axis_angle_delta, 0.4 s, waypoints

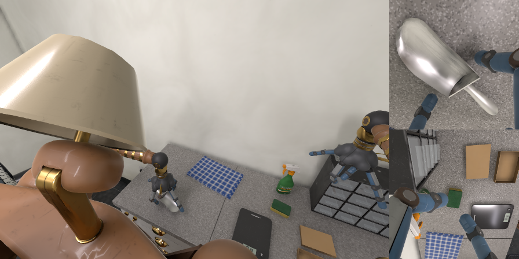R 700 -580 1251, 0 0 -100, -71 71 0, 33, tips 0 -27 179, 146 0 157, 0 26 179, -147 0 157. L 474 192 946, 0 0 -100, -95 30 0, 90, tips 0 55 179, 146 0 158, 0 -55 179, -146 0 158. Camera -27 -231 1837, 75 35 -55, 43 -90 1

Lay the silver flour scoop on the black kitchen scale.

right position: 0.0 0.0 0.0; gripper: 3.4; thumb: 0.0 0.0 0.0; index: 0.0 0.0 0.0; middle: 0.0 0.0 0.0; ring: 0.0 0.0 0.0
left position: -0.1 0.0 -0.9; rotation: -0.41 -0.72 0.56 0.3; gripper: 9.0; thumb: 0.0 0.0 -0.1; index: 0.0 0.0 0.0; middle: 0.0 0.0 0.0; ring: 0.0 0.0 0.0
